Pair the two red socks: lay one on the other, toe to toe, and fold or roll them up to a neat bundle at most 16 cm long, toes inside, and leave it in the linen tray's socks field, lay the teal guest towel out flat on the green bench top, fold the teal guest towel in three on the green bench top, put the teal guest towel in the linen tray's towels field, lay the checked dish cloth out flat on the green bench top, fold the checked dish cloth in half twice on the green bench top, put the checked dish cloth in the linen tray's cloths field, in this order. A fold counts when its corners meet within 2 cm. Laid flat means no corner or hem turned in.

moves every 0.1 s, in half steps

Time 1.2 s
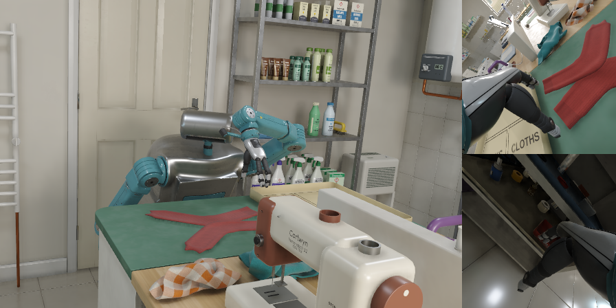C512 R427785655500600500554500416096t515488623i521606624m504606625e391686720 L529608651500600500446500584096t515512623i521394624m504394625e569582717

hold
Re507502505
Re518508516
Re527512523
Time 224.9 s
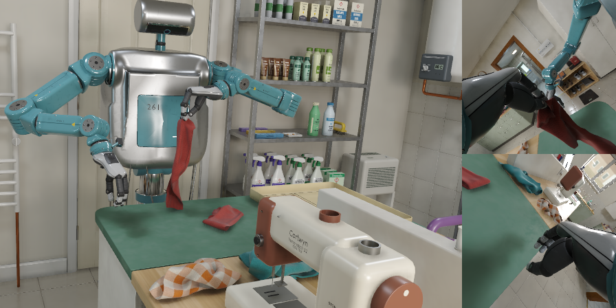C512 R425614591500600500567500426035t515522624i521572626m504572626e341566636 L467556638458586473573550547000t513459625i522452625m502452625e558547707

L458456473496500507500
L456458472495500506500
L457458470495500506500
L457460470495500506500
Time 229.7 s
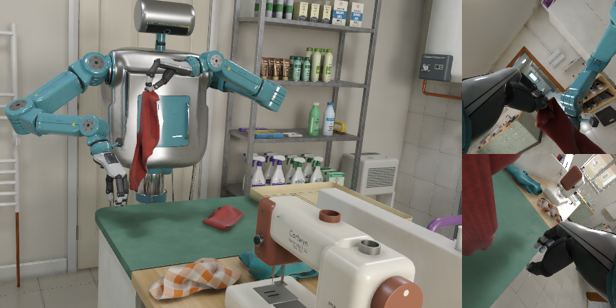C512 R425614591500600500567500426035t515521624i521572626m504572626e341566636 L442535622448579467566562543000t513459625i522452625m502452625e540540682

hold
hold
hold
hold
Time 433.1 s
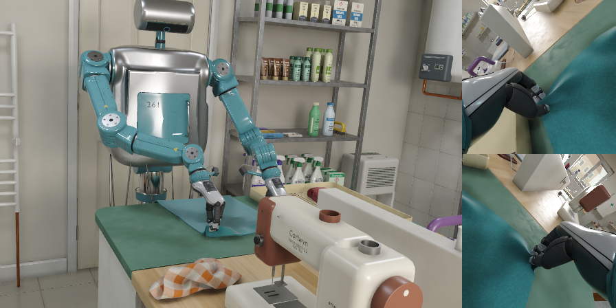C512 R498631593504600493556492417000t515535625i521550626m504551626e413571634 L548635626500600500446500584011t515469625i521444626m504443625e530588719

Li500506500m500505500
Lt501493500i500507499m500505500
Lt501492499i500507498m500505500
Lt501496499m500505500
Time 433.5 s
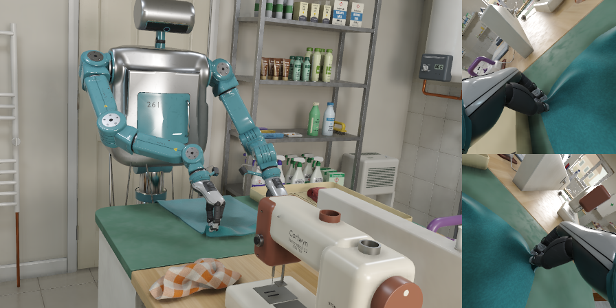C512 R498631593504600493556492417000t515535625i521550626m504551626e413571634 L548634626500600500446500584003t515466626i522449626m504448626e530588719

Lt501491498m500502499
Lt501485496i499508497m500503498
Lt502478493i498511495m500505497
Lt502477492i498513495
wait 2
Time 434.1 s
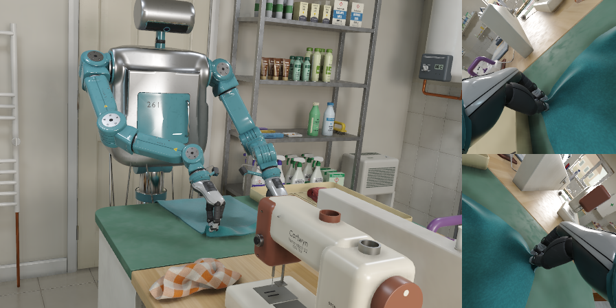C512 R498631593504600493556492417000t515535625i521550626m504551626e413571634 L548635626500600500446500584000t515465626i522451625m504451625e530588719

R501502498 L498506499498502499500
R500502496501500498500 L497502496
R500502496 L497498492496502498500
R499502493 L496494489
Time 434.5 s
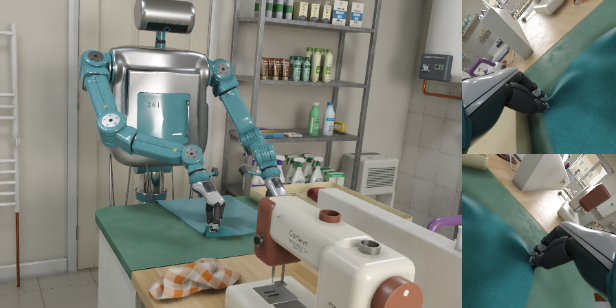C512 R498632593505600493556491417000t515535625i521550626m504551626e412571634 L547634625501600499447502585000t516465626i523450625m504451625e530588719

R497500492 L496494489497502496500
R498498490501502498500 L496494489497502496500
R496500489 L495496487496502498500
R496502489500502500500 L495498482498502499500
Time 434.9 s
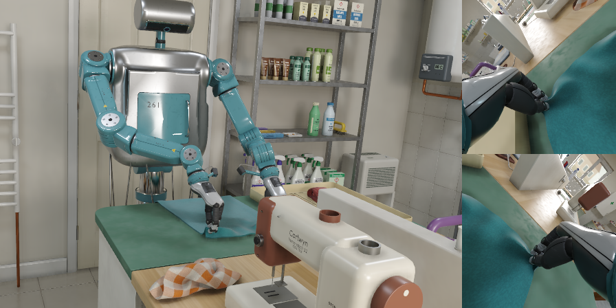C512 R498632590505600493555491417000t515535625i521550626m504551626e412570634 L546633622502600497448504586000t516465625i523450625m504451625e529588718

R493502488 L494500479498502499500
R492500485498504499500 L494498477496504498500
R488500483 L492500476
R488500483 L491502473498502499500
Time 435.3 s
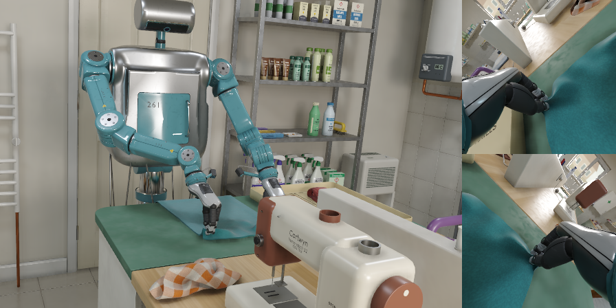C512 R496632587506600492553491416000t515535625i521550626m504551626e411570633 L545633617503600495450506587000t516465625i523450626m504451625e528588714

R489498481500502500500 L493502474496502498500
R490498480498504499500 L493500474496504498500
R489498481498504499500 L494500475
R488498483 L496500476498502499500
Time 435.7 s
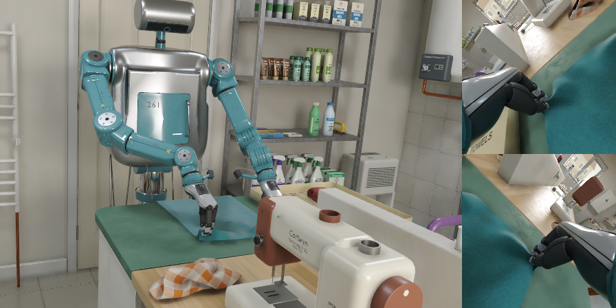C512 R493631583506599492551490415000t515535625i521550626m504551626e410570632 L543633611504600493452508587000t516465625i523450626m504451625e526587710

R492500485498502499500 L497500479496502498500
R494502486 L498500481496504498500
R495502487498502499500 L496500480496504498500
R494502486 L496500480
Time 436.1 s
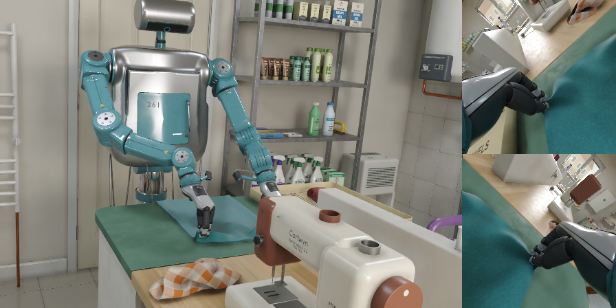C512 R492631580506599491550489414000t515535625i521550626m504551626e410570632 L543633607505599491454510588000t516465625i523450626m504451625e525586706

R495502487498502499500 L498502481498502499500
R494502484498502499500 L501500480496502498500
R496502485498502499500 L500500482496502498500
R496504485498502499500 L499502484496502498500
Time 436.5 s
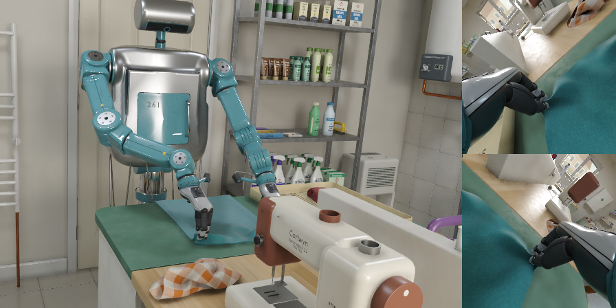C512 R491632577506599489548488413000t515535625i521550626m504551626e410569632 L542633603506599489455512589000t516465625i523450626m504451625e524584703

R498502486498502499500 L499502484
R500500487498502499500 L500502487498502499500
R500500491 L500502491
hold
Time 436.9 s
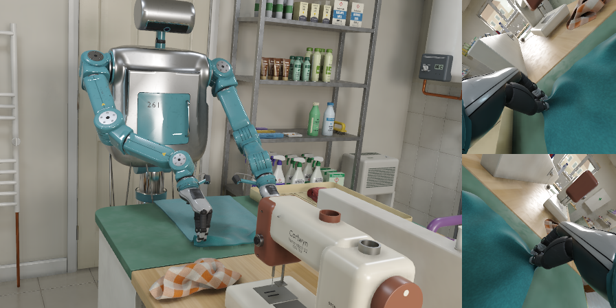C512 R490632575507599488547487413000t515535625i521550626m504551626e411569632 L542633601506599488456513589000t516465625i523450626m504451625e523583701

hold
hold
R504500495 L505498494
R510502489 L508498488498500499500
R511502486 L510496485
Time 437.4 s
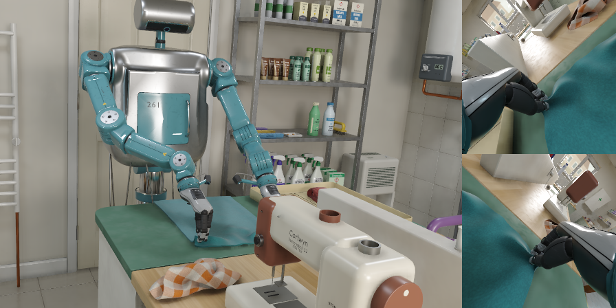C512 R491632574507599488547487413000t515535625i521550626m504551626e413568632 L543633599506599488457514589000t516465625i523450626m504451625e523583699

R511502486 L511498486
R511500487 L511498486
R512500488e529480505 L511498487
R511500487498500499500 L509498486
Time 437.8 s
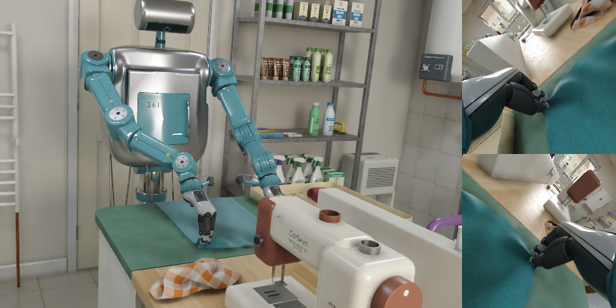C512 R493633571507599489547487413000t515535625i521550626m504551626e420564634 L545633597506599487456514589000t516465625i523450626m504451625e523580696

R508498484 L509496486
L506496492
hold
R500500500
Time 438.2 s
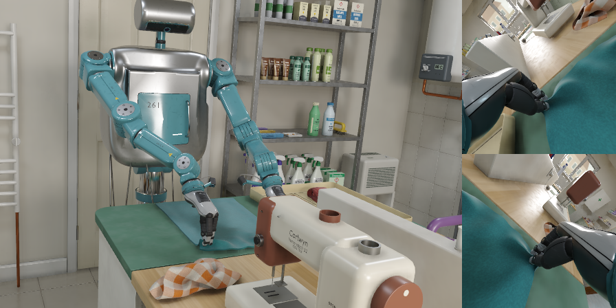C512 R495632569507599488547486413000t515535625i521550626m504551626e424562635 L547632595506599487457514589000t516465625i523450626m504451625e523579694

hold
hold
R501500498 L501500498t501479493i497512495
R499500497500502500500t501513495i500499499m500499498 L500502496t500487495i498505498m500498499
Rt501498499i500511501m500512500e508490502 L501500494t500502498i499490500m500488500
